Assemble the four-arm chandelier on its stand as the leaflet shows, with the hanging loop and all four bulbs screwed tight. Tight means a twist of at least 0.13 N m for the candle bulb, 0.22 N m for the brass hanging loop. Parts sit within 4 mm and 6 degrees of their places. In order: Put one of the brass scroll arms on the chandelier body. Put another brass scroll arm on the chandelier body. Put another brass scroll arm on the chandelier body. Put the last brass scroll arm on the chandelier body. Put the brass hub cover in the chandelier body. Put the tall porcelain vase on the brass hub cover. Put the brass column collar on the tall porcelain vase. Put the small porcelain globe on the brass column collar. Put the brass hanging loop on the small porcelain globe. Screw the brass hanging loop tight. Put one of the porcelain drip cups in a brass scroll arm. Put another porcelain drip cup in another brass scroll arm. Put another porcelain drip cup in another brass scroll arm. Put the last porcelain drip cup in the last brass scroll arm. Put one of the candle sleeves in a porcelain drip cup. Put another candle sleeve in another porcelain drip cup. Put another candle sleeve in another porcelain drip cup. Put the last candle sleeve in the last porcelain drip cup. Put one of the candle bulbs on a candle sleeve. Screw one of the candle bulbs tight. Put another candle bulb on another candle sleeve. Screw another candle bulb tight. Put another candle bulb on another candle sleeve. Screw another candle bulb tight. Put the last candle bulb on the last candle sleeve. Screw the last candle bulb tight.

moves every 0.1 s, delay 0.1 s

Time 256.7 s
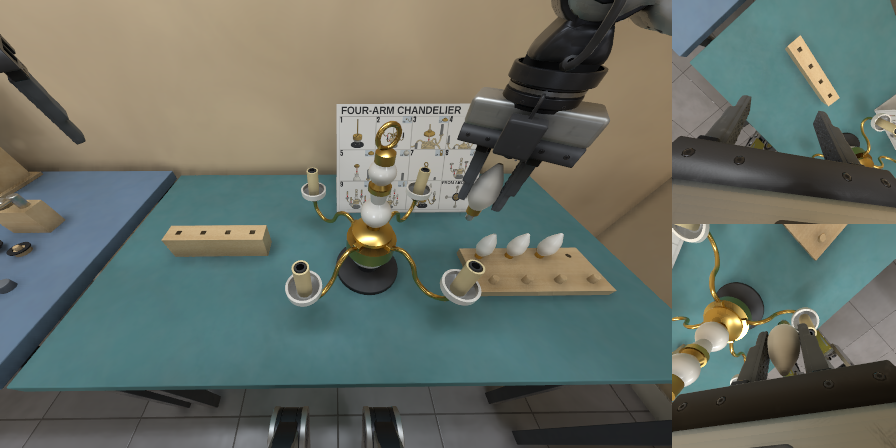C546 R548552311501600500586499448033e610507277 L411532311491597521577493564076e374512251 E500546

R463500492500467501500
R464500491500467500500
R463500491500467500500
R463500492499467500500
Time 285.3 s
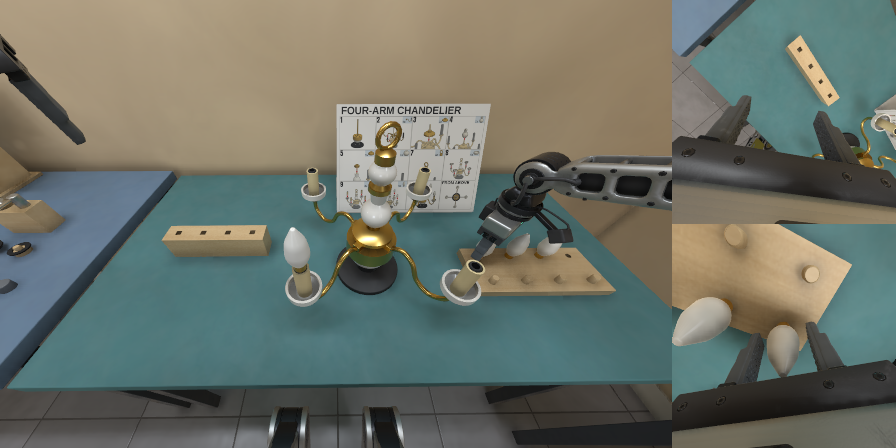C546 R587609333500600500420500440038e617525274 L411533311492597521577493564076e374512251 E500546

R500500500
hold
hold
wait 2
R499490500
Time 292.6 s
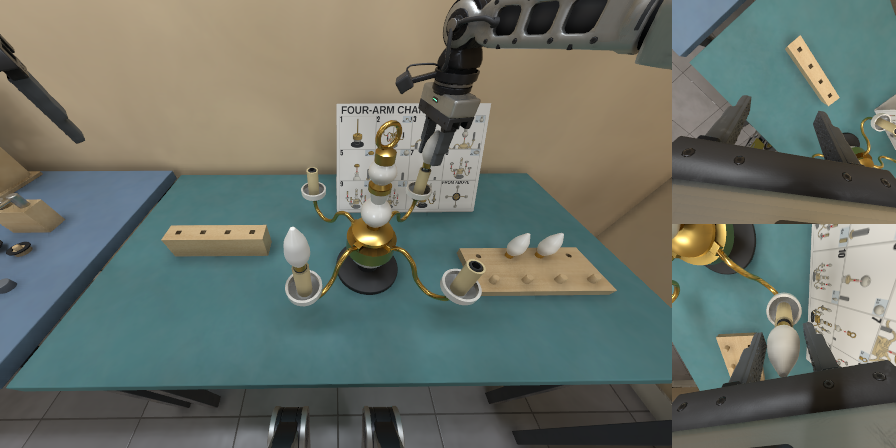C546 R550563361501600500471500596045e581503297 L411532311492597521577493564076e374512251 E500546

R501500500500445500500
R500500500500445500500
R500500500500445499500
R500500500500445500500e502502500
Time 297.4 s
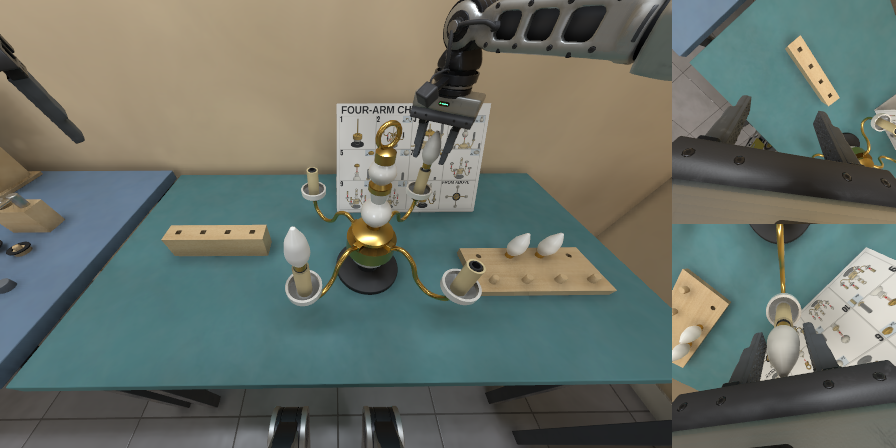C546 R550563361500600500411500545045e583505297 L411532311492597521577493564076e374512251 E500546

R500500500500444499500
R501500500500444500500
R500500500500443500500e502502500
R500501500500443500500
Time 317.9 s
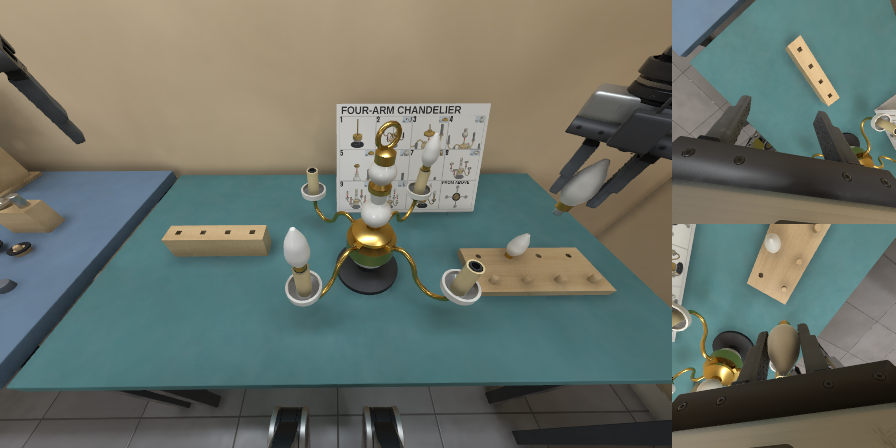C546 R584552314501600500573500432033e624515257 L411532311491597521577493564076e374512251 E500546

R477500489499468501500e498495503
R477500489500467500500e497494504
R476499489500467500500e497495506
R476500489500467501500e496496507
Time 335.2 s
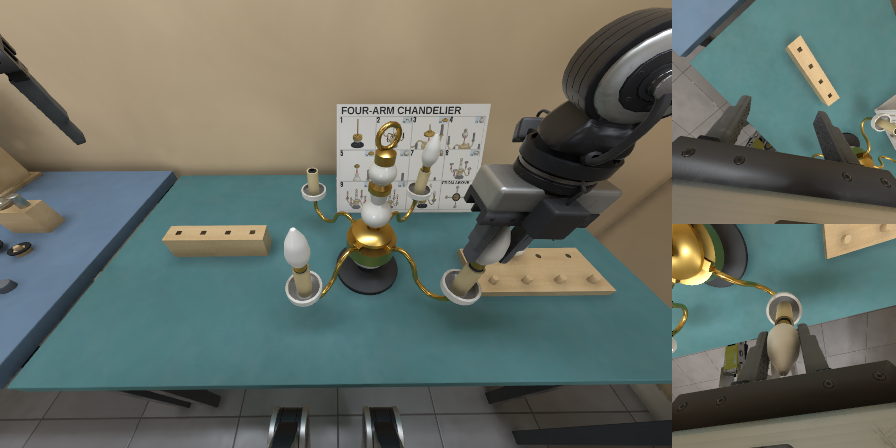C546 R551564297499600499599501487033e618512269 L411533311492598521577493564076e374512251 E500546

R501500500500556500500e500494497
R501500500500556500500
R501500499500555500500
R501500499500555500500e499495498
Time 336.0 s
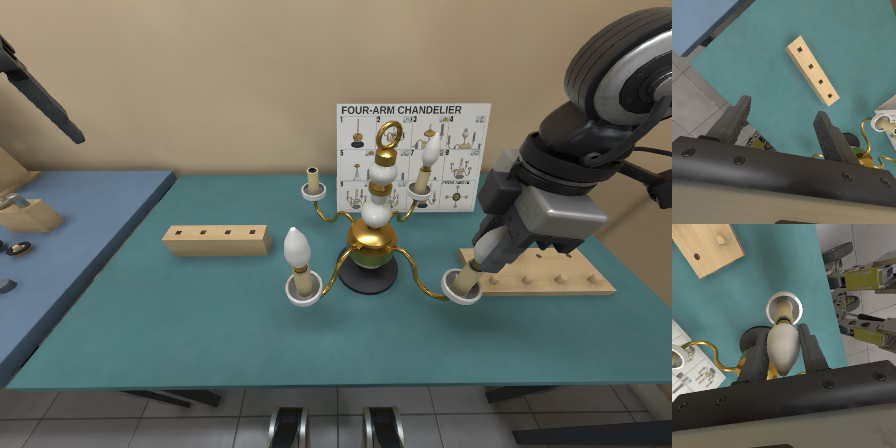C546 R551564297499600501474501403033e618508267 L411532311492598521577493564076e374512251 E500546

R501500498499556499500
R501500498499555500500e497493499
R501500497499555500500
R501500497499556500500
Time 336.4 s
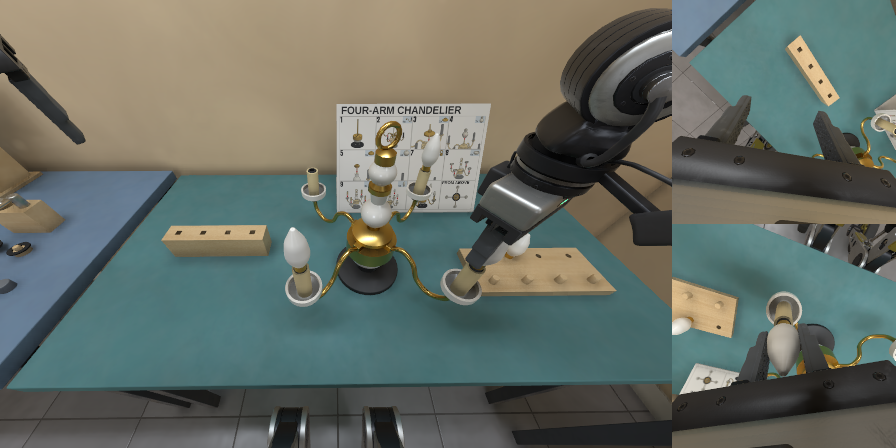C546 R551564297500600501410501456033e617505267 L411533311492598521577493564076e374512251 E500546

R501501497499556500500e498493498
R500501498499555500500
R500500498499555500500
R500501498499556500500e498493498
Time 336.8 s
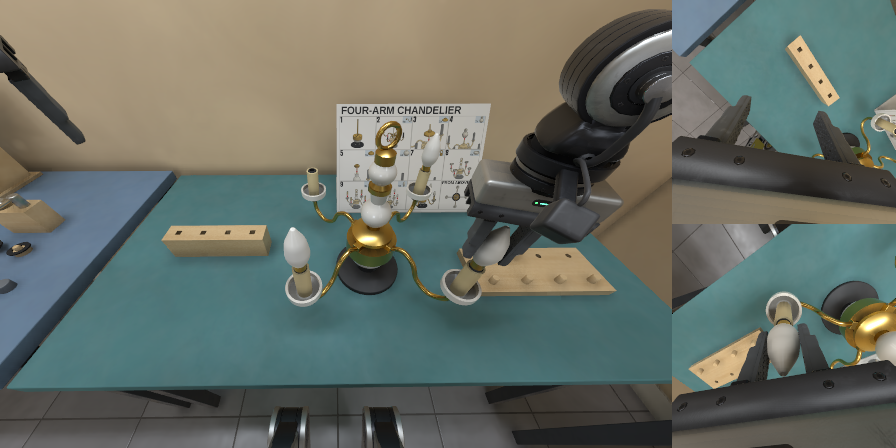C546 R551564297501600501408501538033e616502266 L411533311492597521577493564076e374512251 E500546

R500501498499556500500
R500501499499556500500
R500501499499556500500e498492497
R500501499500552500500
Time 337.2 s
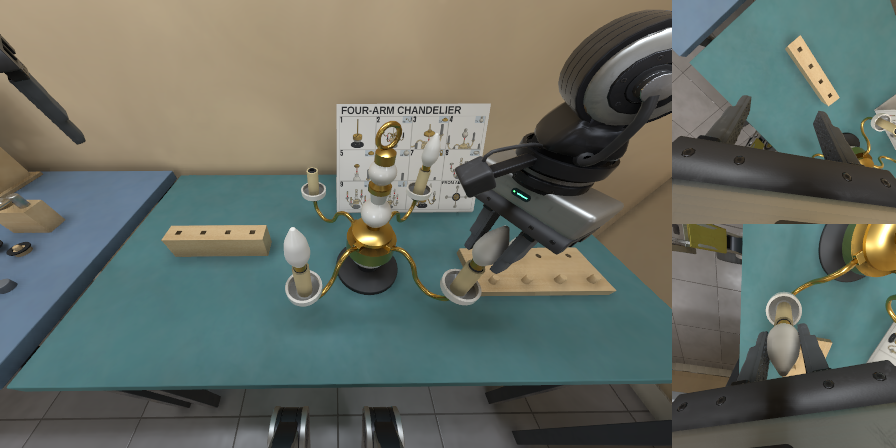C546 R551564297501600500468501595033e615500266 L411532311492597521577493564076e374512251 E500546

R500501500500532500500
hold
hold
R500500500500500500500
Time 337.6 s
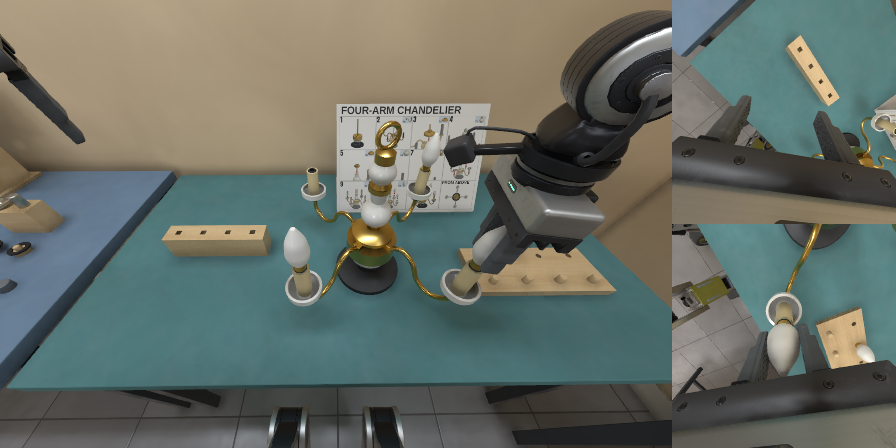C546 R551564297500600499517501598033e614498265 L411532311492597521577493564076e374512251 E500546

hold
R500501500500499500514
R500501500500495500512
R500500500500488500500
R500499500500470500500
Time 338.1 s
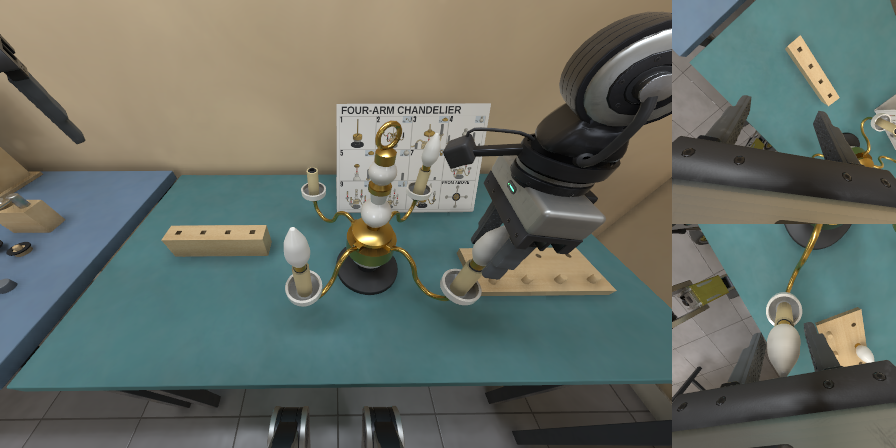C546 R551565297500600499515501599045e614498265 L411532311492597521577493564076e374512251 E500546

R500500500500453500500e501504502
R500500500500445500500
R500500500500443500500
R500500500500443500500
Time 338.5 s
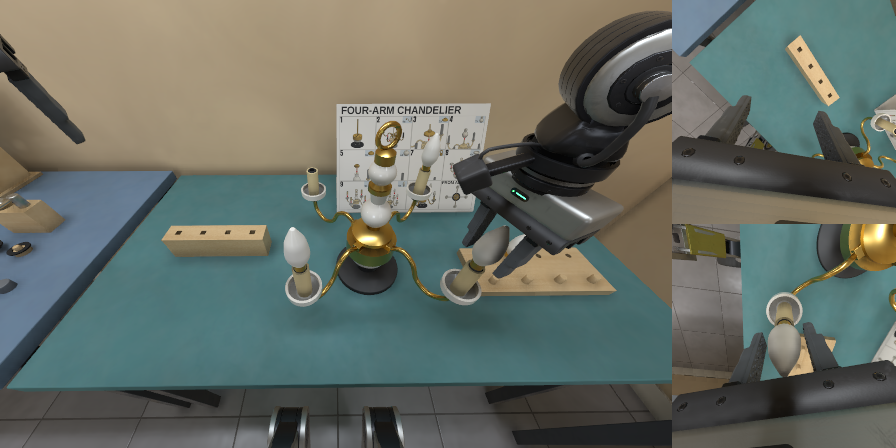C546 R551565297501600500454501589045e615500266 L411532311492597521577493564076e374512251 E500546

R500500500500444500500e501505502
R500500500500444500500
R500500500500443500500
R500501499500443500500e502505500
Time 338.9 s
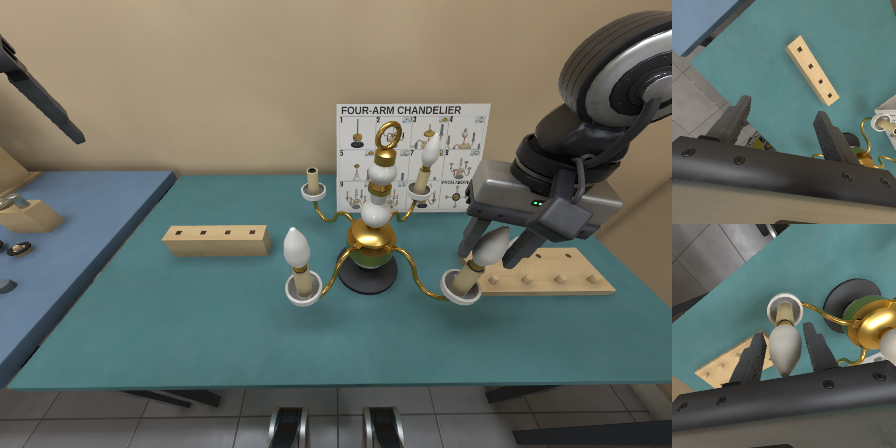C546 R551565297501600500403501523045e616503267 L411532311492597521577493564076e374512251 E500546

R500500500500444500500
R500499500500444500500
R500500500500444501500e503507500
R500501500500443501500
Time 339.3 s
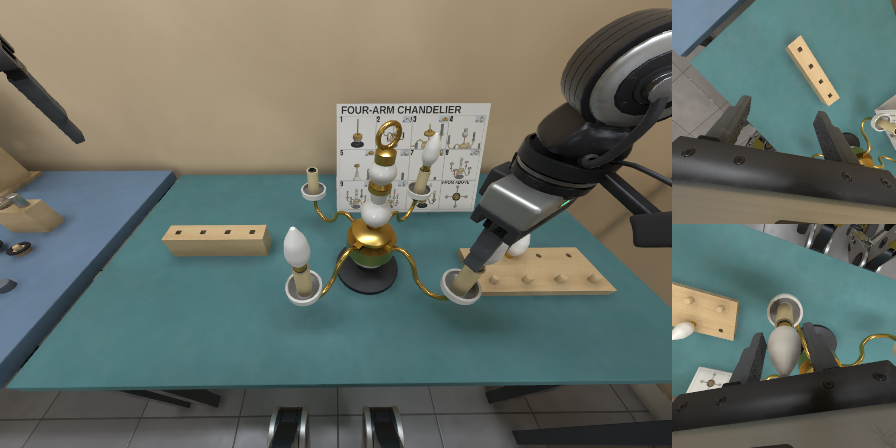C546 R551564297501600501420501441045e617506267 L411532311492598521577493564076e374512251 E500546

R500500500500443500500
R500500500500444500500e502504500
R500500500500444500500
R500500500500443500500
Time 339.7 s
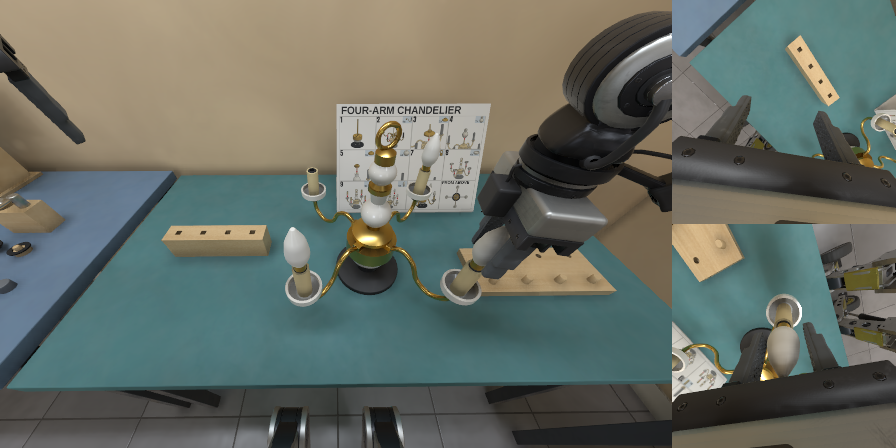C546 R551565297499600501493501400045e618509267 L411532311492597521577493564076e374512251 E500546

R500500500500443500500e501504501
R500500500500444500500
R500500500500444500500
R500500501500443500500e501503501
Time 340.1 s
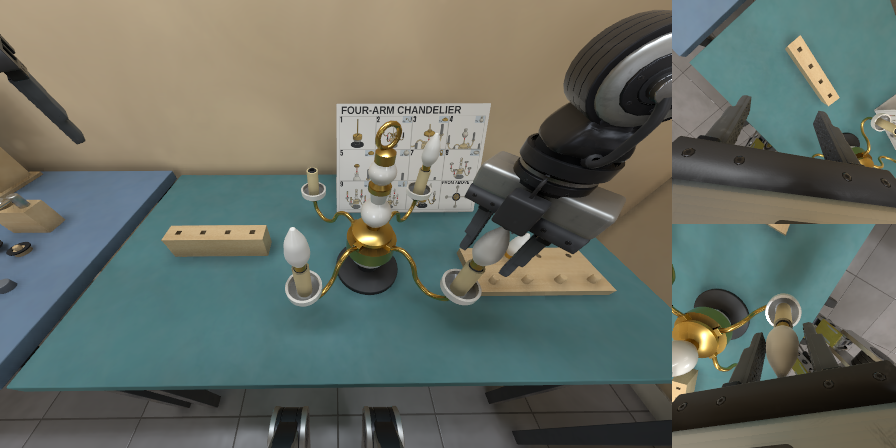C546 R551564297499600500571501430045e618511268 L411532311492597521577493564076e374512251 E500546

R500500501500443500500
R500500500500443500500
R500500500500444500500e500503502
R500500500500444500500
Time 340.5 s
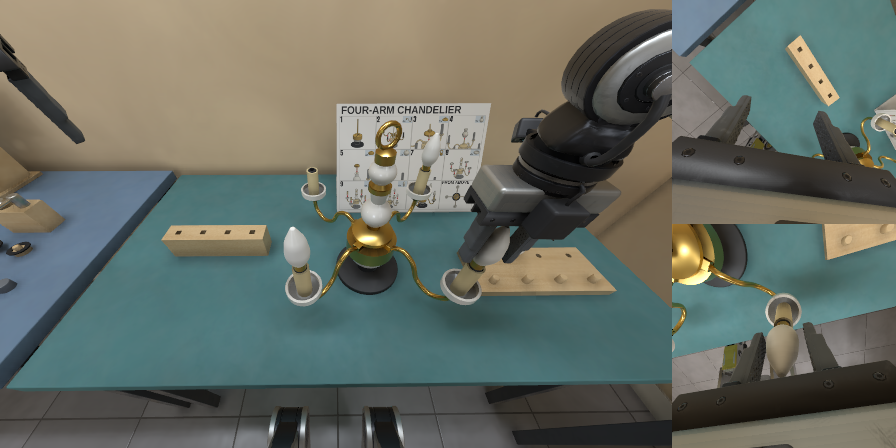C546 R551564297499600499600501509045e618513269 L411532311492597521577493564076e374512251 E500546

R500500500500448500460
R500501500500469500460
R500500500500496500466
R500500500500525500500e500495498
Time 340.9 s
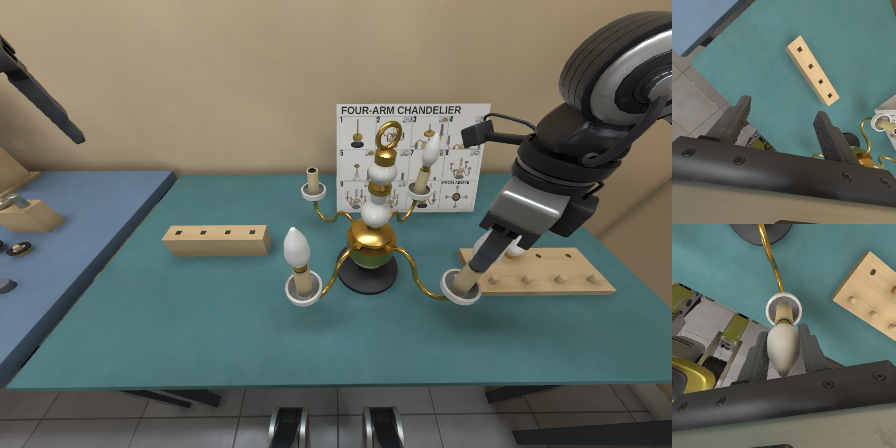C546 R551565297500600499571501571033e618514270 L411532311492597521577493564076e374512251 E500546

R500501500500547500500
R500501500500555500500
R501501501500556500500e501496497
R501501501500557500500
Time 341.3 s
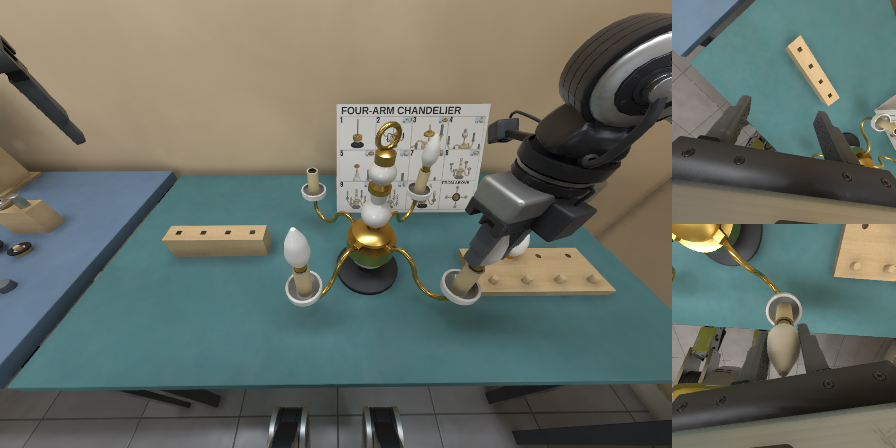C546 R551565297499600499598501520033e618513269 L411533311492597521577493564076e374512251 E500546

R501501500500557500500
R501501500500556500500e500496497
R501500500500556500500
R501500500500557500500
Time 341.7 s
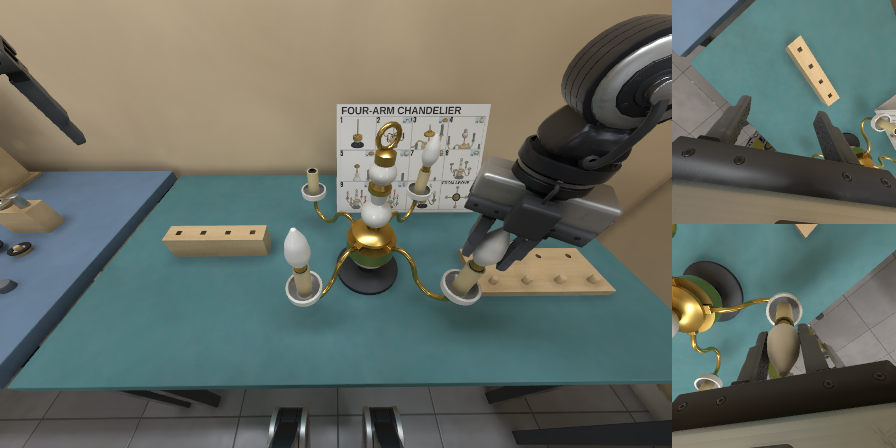C546 R551565297499600500579501439033e618511268 L411533311492598521577493564076e374512251 E500546

R502501499500557500500e499494497
R502501499500557500500
R502500499500557499500
R501500499500557500500e499494498
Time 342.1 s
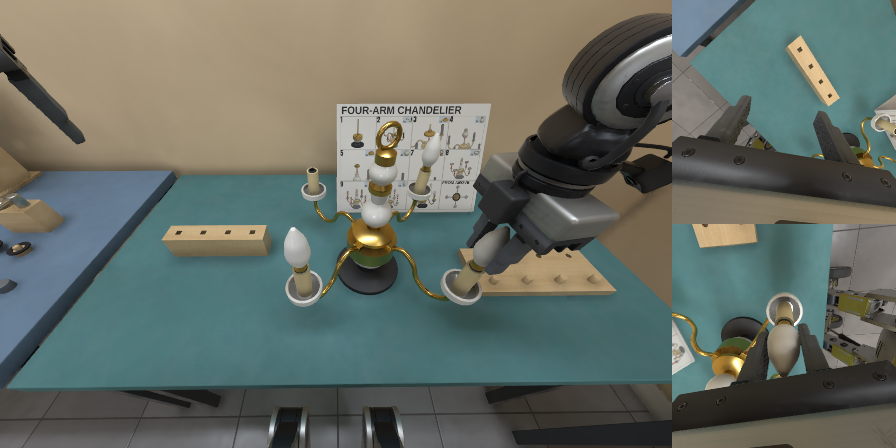C546 R551565297499600501506501400034e618509267 L411533311492598521577493564076e374512251 E500546

R500500500500554500500
R499500501500535500500
R500500502500514500500
hold
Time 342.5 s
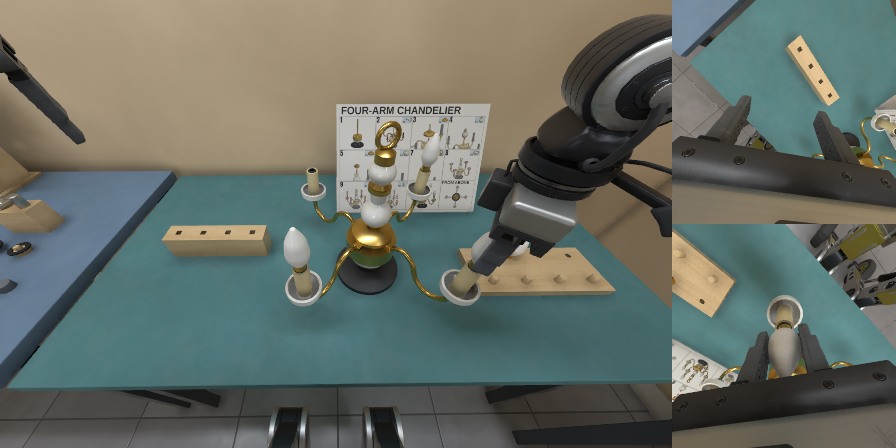C546 R551565296500600501441500419034e617507267 L411532311492597521577493564076e374512251 E500546

hold
R500500500500500500500
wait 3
R500500501500500500521
hold
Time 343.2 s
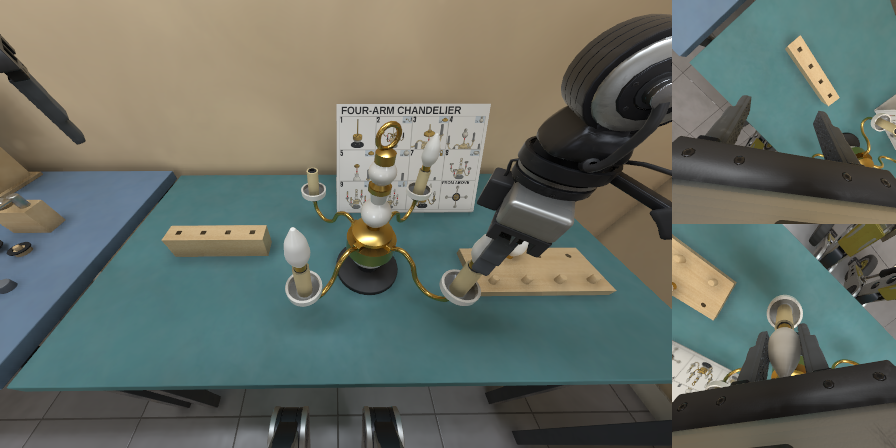C546 R551565296500600501439501421033e617507267 L411533311492597521577493564076e374512251 E500546

hold
hold
hold
hold
R500489500500502500500
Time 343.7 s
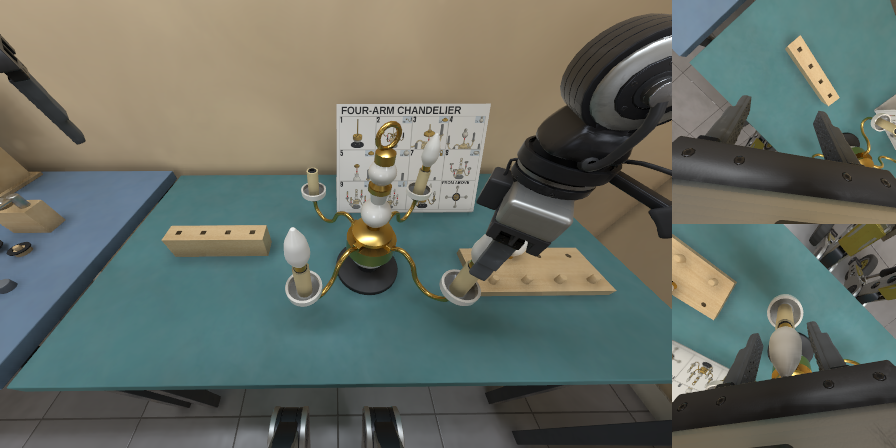C546 R551565296500600501439501421054e617507267 L411533311492597521577493564076e374512251 E500546

R500477501
R500468501
R502464502500499500511
R511466507500497500500
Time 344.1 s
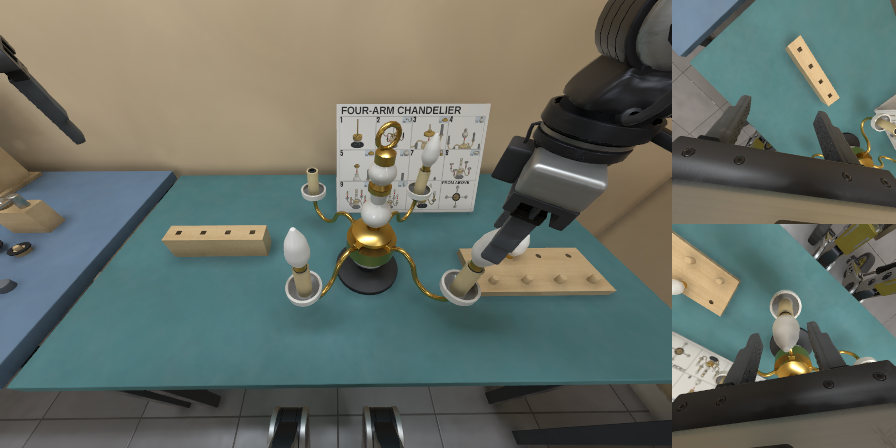C546 R551554297500600501438501422054e617504266 L411533311492597521577493564076e374512251 E500546

R522473514500494500500
R535486522500491500500e509508488
R544500529500489500500e511514488
R547510531500488500500e510516490
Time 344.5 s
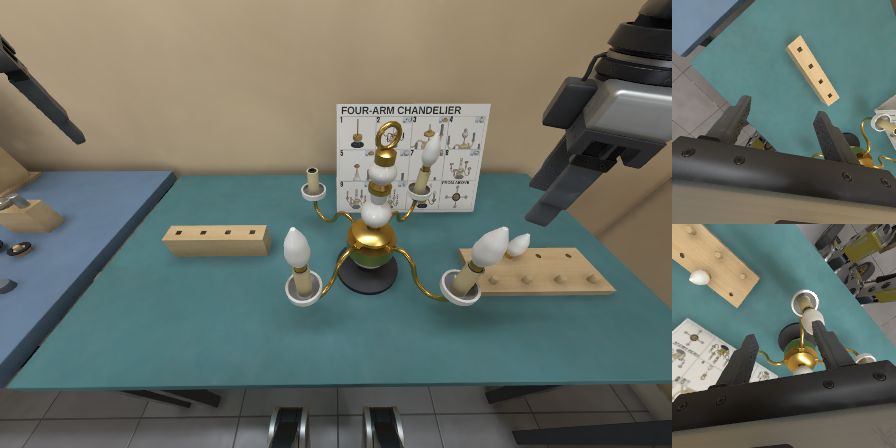C546 R563545304500600501447500415065e619505262 L411533311492597521577493564076e374512251 E500546

R547517530500487499500
R545523529500488499500
R543529528500489499500
R539536525501490499500
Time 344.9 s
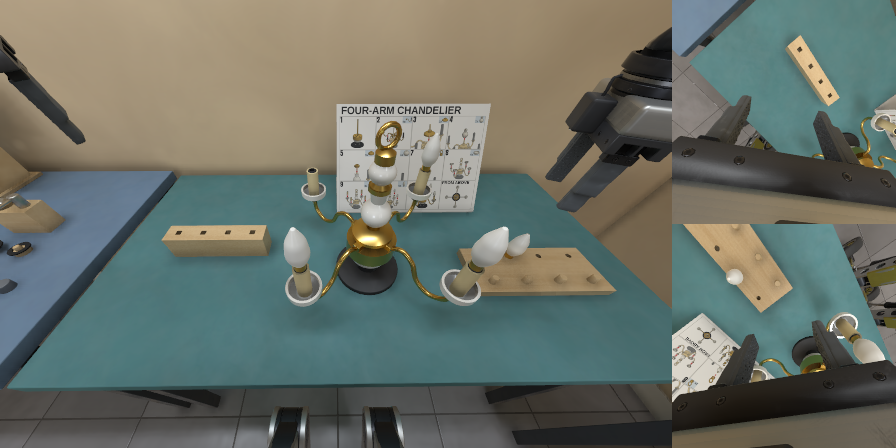C546 R583553317499600500463500407065e623512259 L411533311492597521577493564076e374512251 E500546

R535541522501490500500
R531546520500491500500
R528549518500493499500
R523549516501494499500e499507505
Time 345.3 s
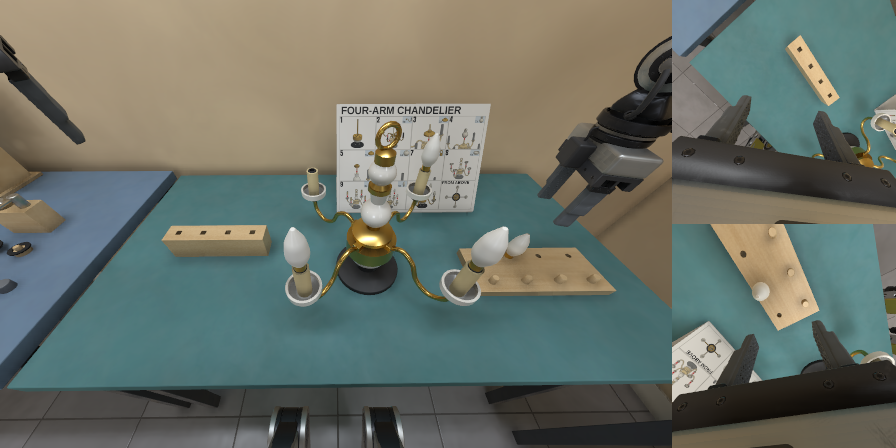C546 R598571327499600499476499403065e624518259 L411532311492597521577493564076e374512251 E500546

R519545513501495500500e498507507
R514534510501496500500
R509523506
R504511503501499499500
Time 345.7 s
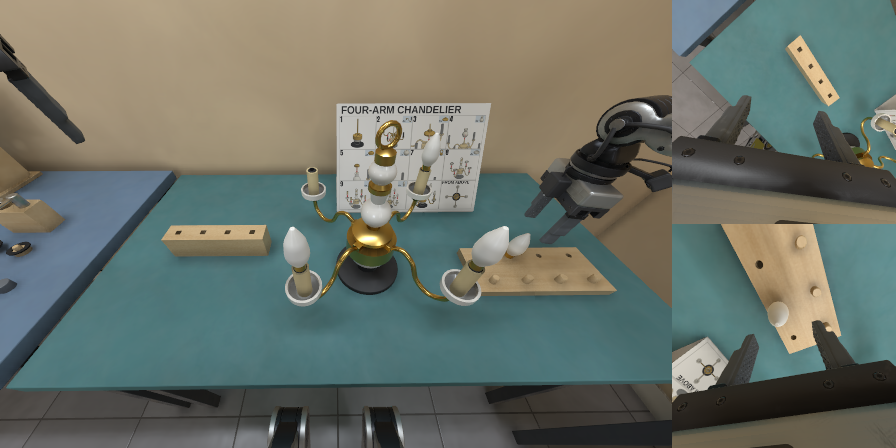C546 R606588332499600500483500401065e623522262 L411532311492597521577493564076e374512251 E500546

hold
hold
hold
R500508500500500500487
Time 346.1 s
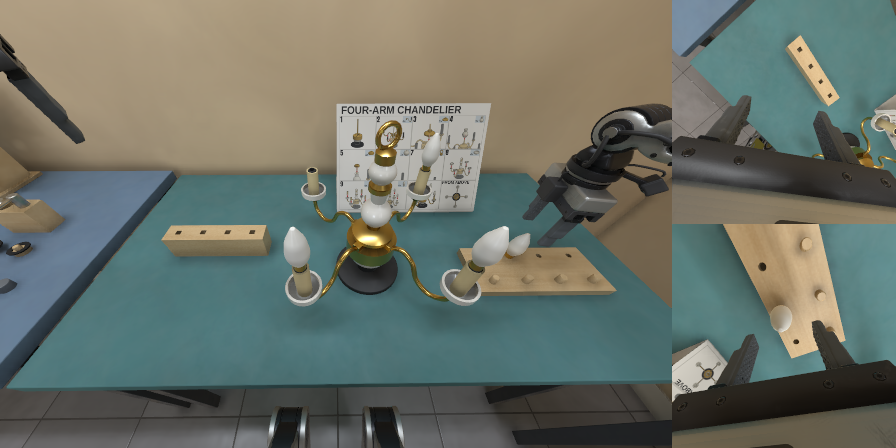C546 R606589332500600500484500401065e623522263 L411532311492597521577493564076e374512251 E500546

R500516501
R500523501
R500526502500499500500
R500527502
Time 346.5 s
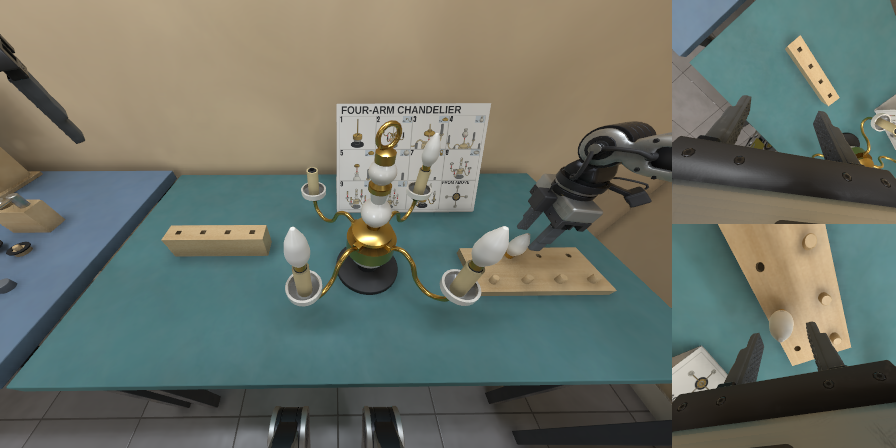C546 R606597333500600500484500401052e622524264 L411532311492597521577493564076e374512251 E500546

R500526502
R500521501500499499500
R500514501
R500507500
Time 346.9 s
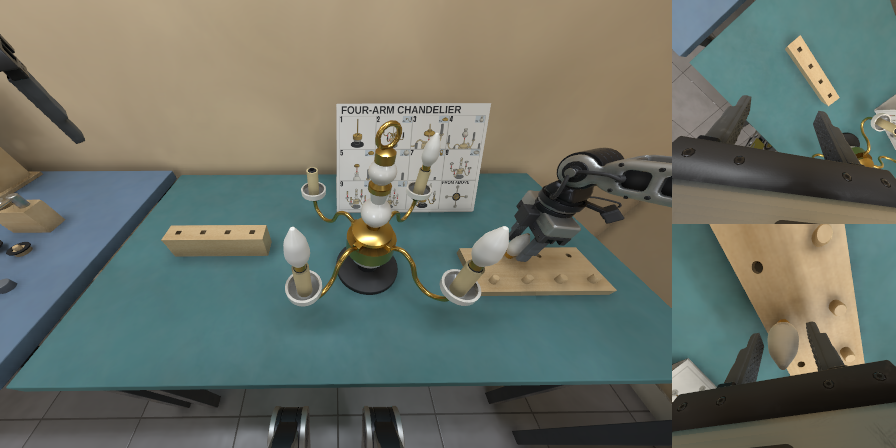C546 R606607333501600500486500401052e621527267 L411532311492597521577493564076e374512251 E500546

R500502500
hold
R500500500500500500460
R500500500500500500460
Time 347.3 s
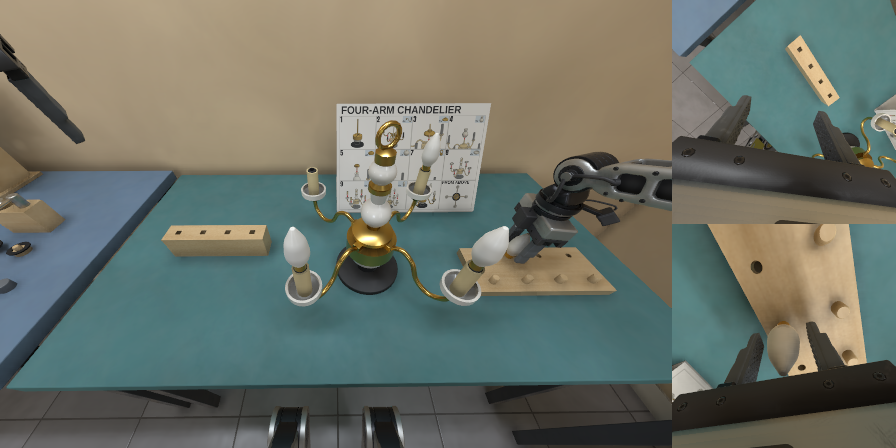C546 R606609333501600500486500401050e621528268 L411532311492597521577493564076e374512251 E500546

R500500500500500500465
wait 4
R500499500
R500490500
R499479500
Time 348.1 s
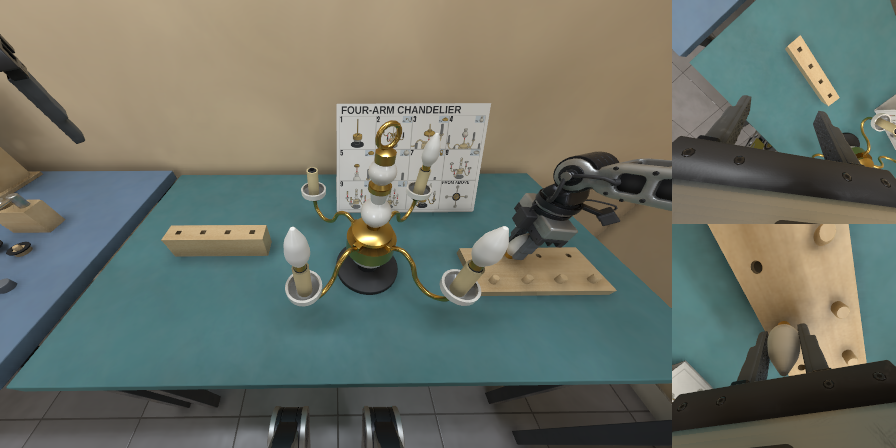C546 R606608333501600500486500401033e621528268 L411532311492597521577493564076e374512251 E500546

R496466501500498500500e502487494
R492457502500495500500
R482452504499488500500
R473451505499482500500
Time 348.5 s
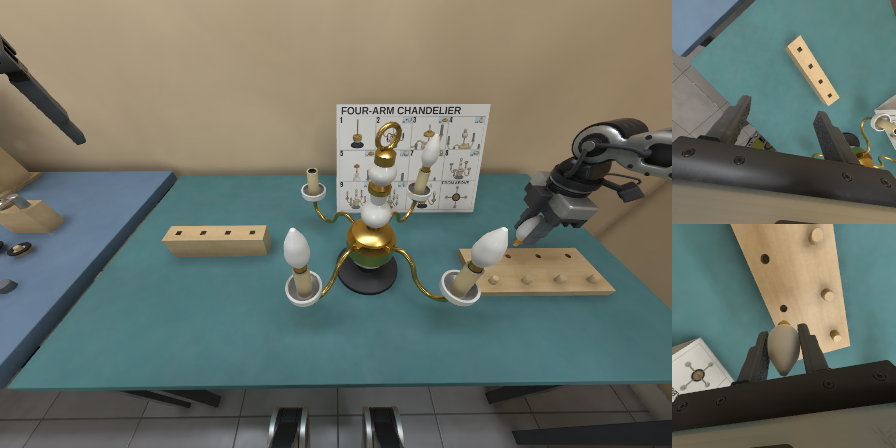C546 R603592334501600500492500400033e622524266 L411533311492597521577493564076e374512251 E500546

R469451506500480500500
R468452506500479501500
R465454506499477501500e486479516
R462456507499475500500
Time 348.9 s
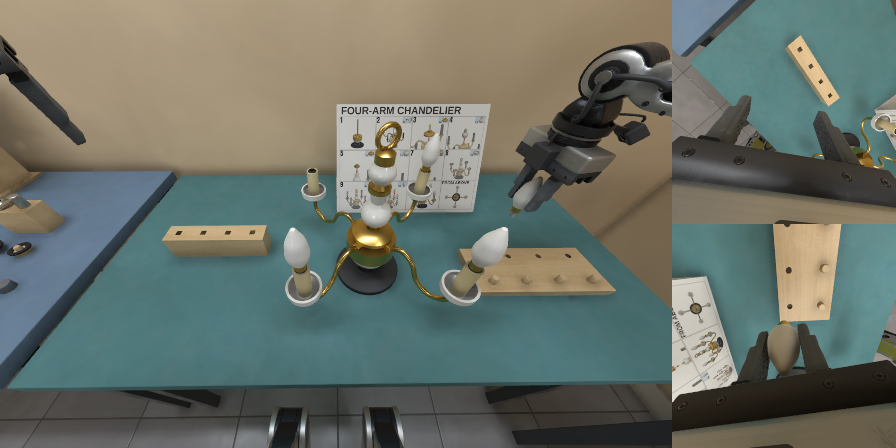C546 R590571337500600500523500403033e619517269 L411533311491597521577493564076e374512251 E500546

R459460507500473500500
R456464508500471500500
R452470509500469500500
R449475509500467500500
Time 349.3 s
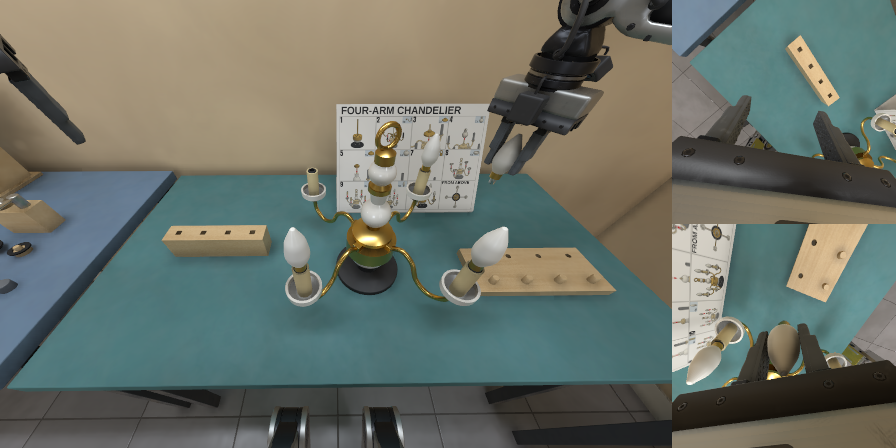C546 R571553340500600500562500422033e610508278 L411532311491597521577493564076e374512251 E500546

R449482509500466500500e469487523
R450488509500466501500e467489522
R449494510500467501500
R449498510500467500500
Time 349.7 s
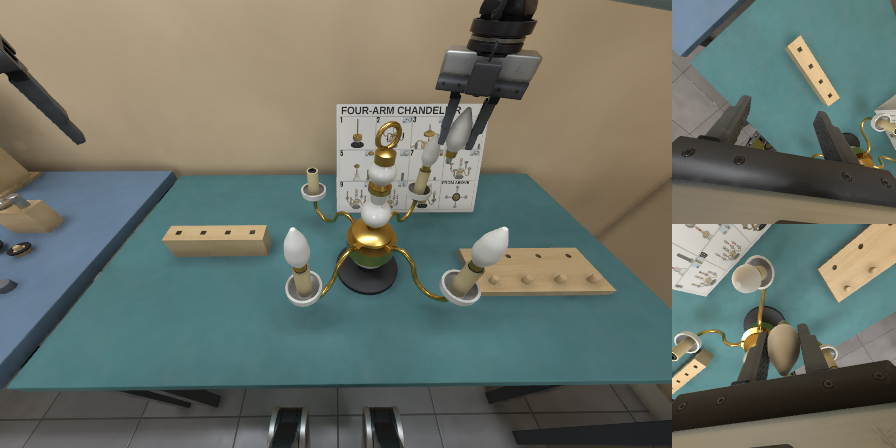C546 R548546344500600500593500463033e596502288 L411532311491597521577493564076e374512251 E500546

R449499509501466500500
R450500509501466501500
R452500509500468501500
R457500508500472500500
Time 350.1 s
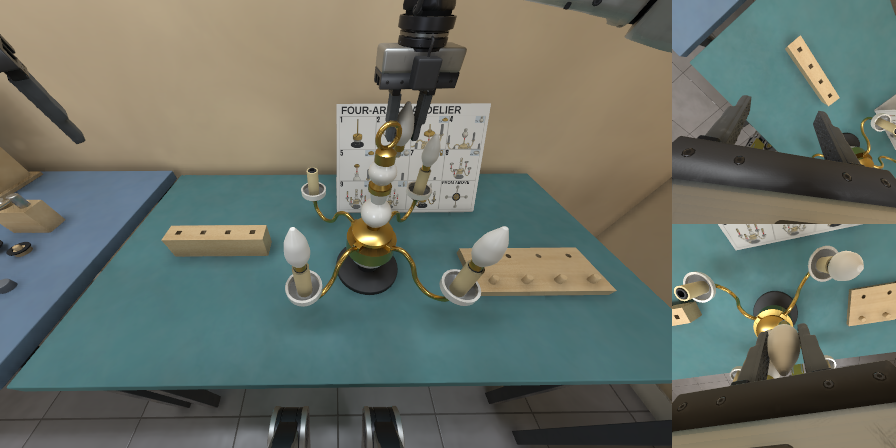C546 R526545348500600500599500514033e579502298 L411532311491597521577493564076e374512251 E500546

R468500506501479500500
R479500504501486501500
R490500502500493501500
R497500500500498500500
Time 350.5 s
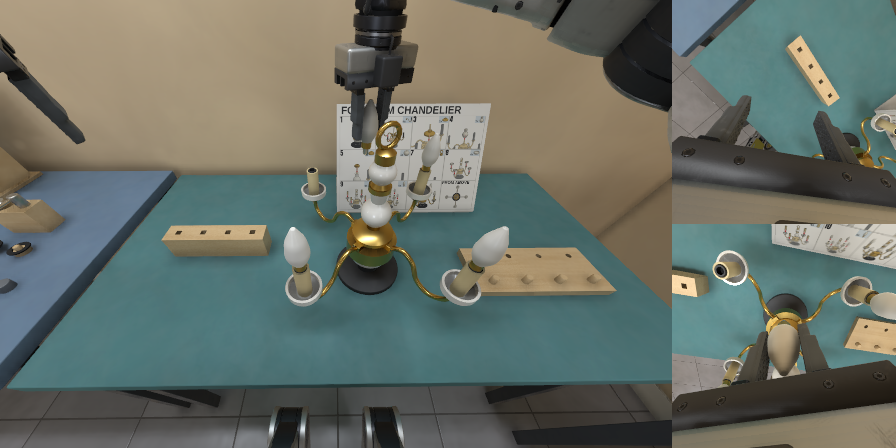C546 R513545350499600500591501541033e566504302 L411532311491597521577493564076e374512251 E500546

hold
hold
hold
hold
B502500505
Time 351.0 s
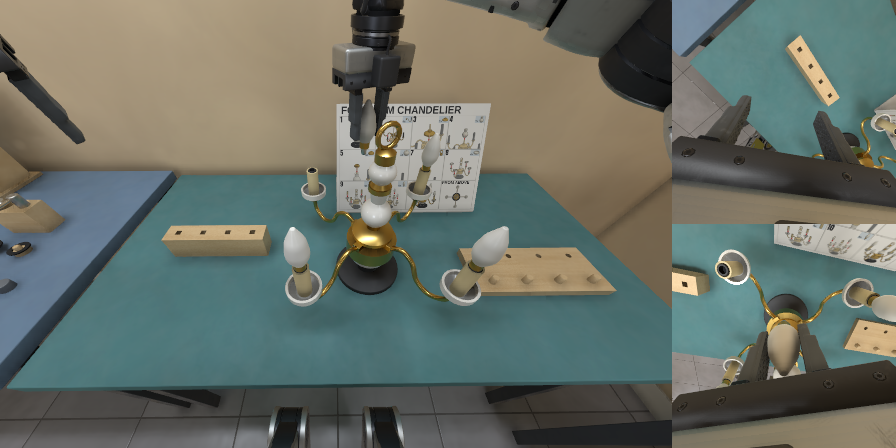C546 R513545350500600500591500542033e565504302 L411532311492597521577493564076e374512251 E500546

B507500519
R499500501 B513500536
L499501500 B518501549
B520501554
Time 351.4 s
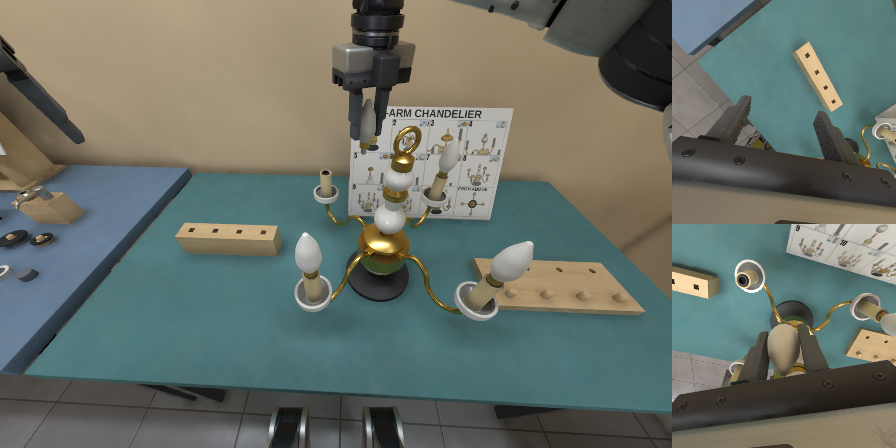C546 R512545350499600500591501542033e566504300 L411532311491597521577493564076e375512253 E500546

R499500500 L499500500 B519501549
B514500536
B506500517
R502500499 L502499500
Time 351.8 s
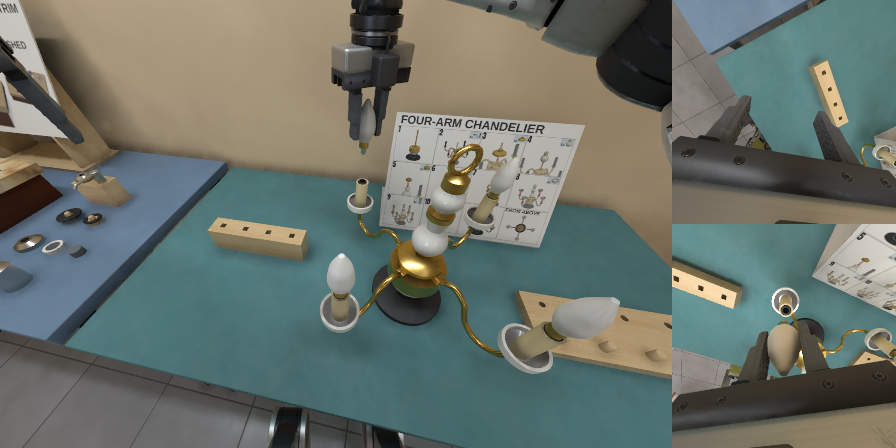C546 R512546350500600500591500542033e565504301 L411533311492598521577493564076e374512251 E500546

hold
hold
hold
hold
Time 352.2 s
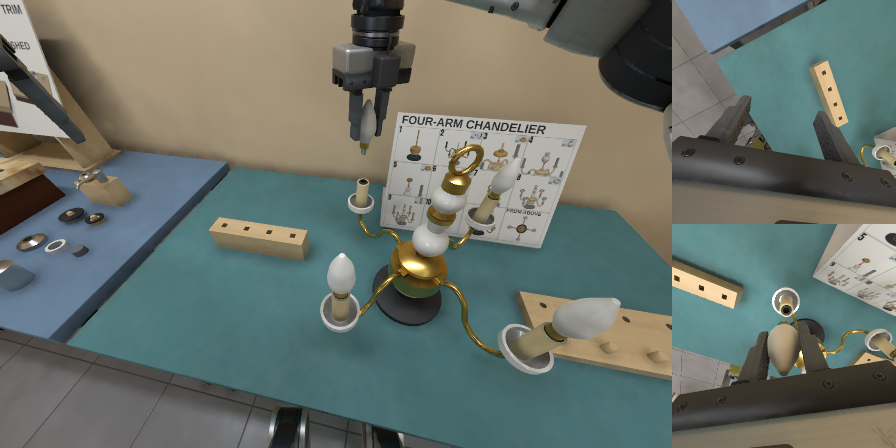C546 R513546350500600500591500542033e565504302 L411532311492597521577493564076e374512251 E500546

hold
R501507500
R501515501
R502521501
R501524500
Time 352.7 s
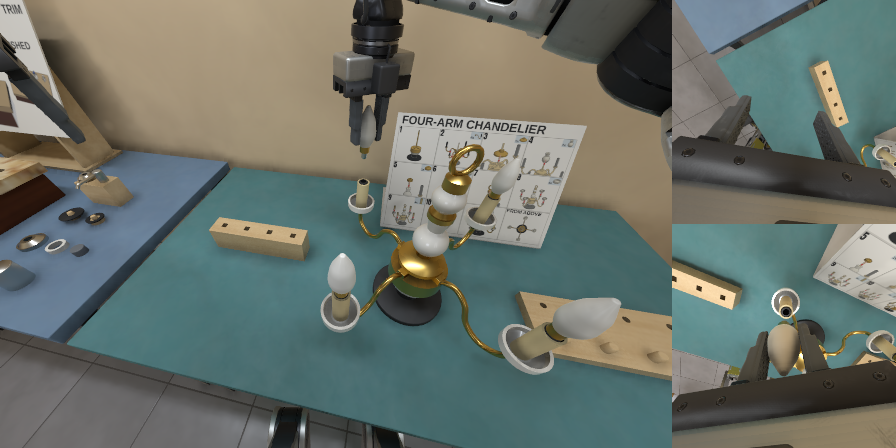C546 R513549350500600500591500542033e566505302 L411532311492597521577493564076e374512251 E500546

R501521500
R501514501
R501507501
R500502500
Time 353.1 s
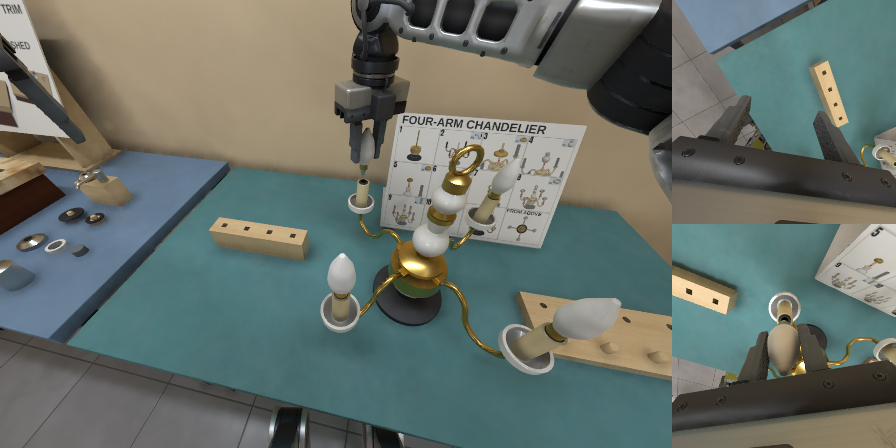C546 R513557351500600500591500542033e568509303 L411532311492597521577493564076e374512251 E500546

hold
hold
R500500499
R500502498
R501503498500500499500
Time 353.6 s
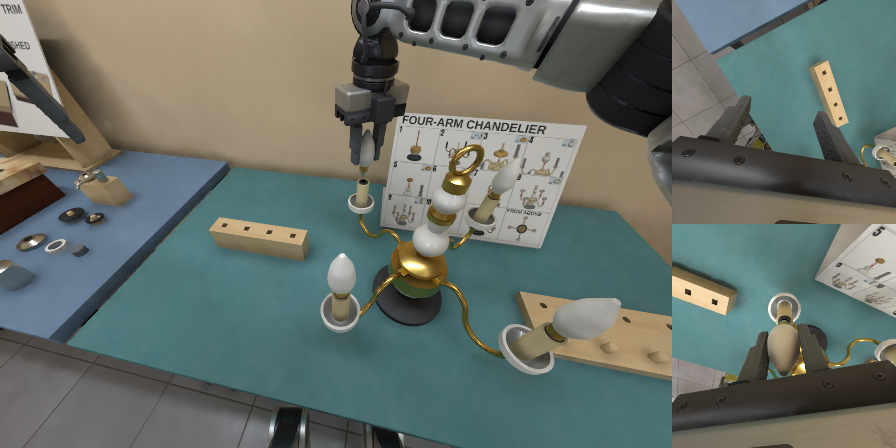C546 R514558350500600500591500542033e568510303 L411532311492597521577493564076e374512251 E500546

R501503498
R500503498
R500504499
R501505500
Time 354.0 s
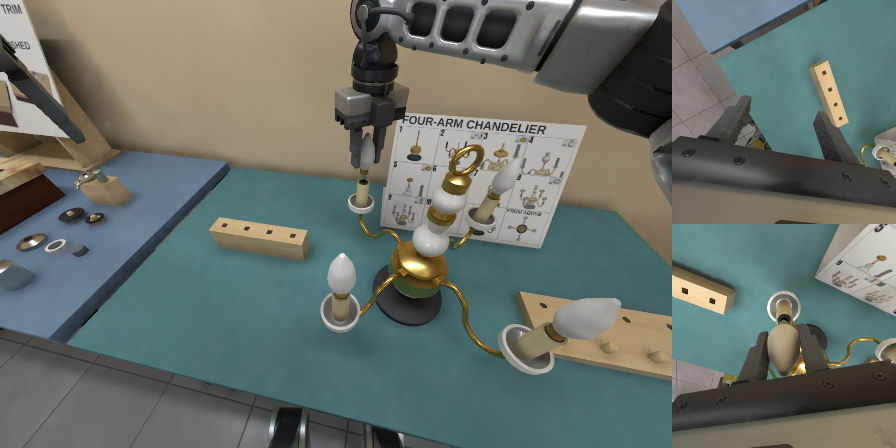C546 R514559349500600500591500542033e569510303 L411532311492597521577493564076e374512251 E500546

R501505500
R500504500
R500504500
R500505500
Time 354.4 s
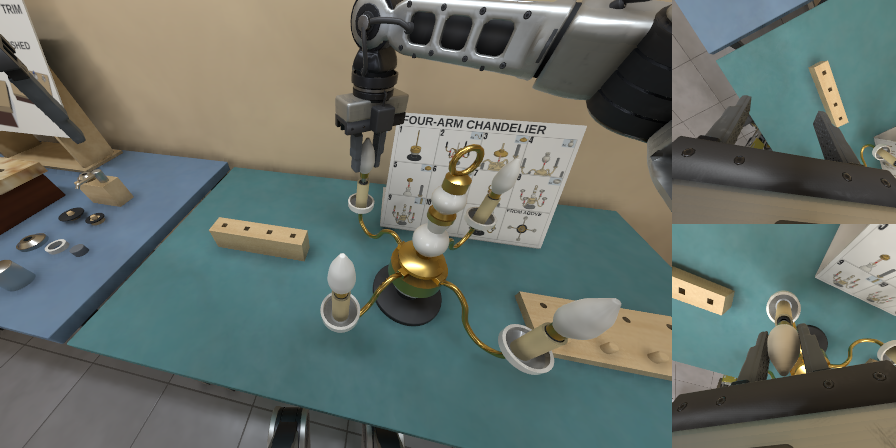C546 R514561349500600500591500542033e569511303 L411532311492597521577493564076e374512251 E500546

R500505500
R500503500
hold
hold
R500502500500508500500
